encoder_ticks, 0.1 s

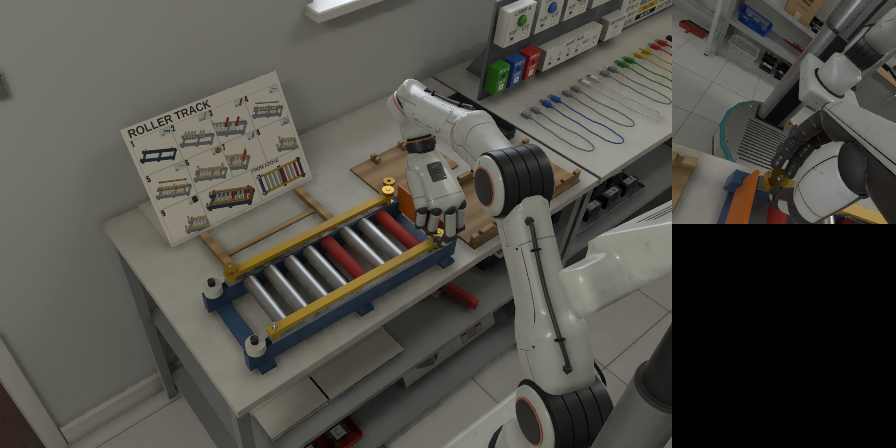R joints 20 41 71 -53 133 124, 546 -211 112, 0 1 -100, -98 22 0, 19, tips 18 47 176, 34 88 178, 8 86 177, -14 58 88, -30 57 80. Torso joints 455. Base. Camera -126 562 1106, 58 -42 -70, -59 -81 0
2272,2510,2853,1445,3562,3460,19,18,47,176,34,88,178,8,86,177,-14,58,88,-30,57,80,455,0,0,2048

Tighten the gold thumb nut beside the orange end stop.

2286,2518,2842,1471,3575,3512,3,22,75,166,32,74,173,8,75,172,-14,58,85,-29,58,77,455,0,0,2048
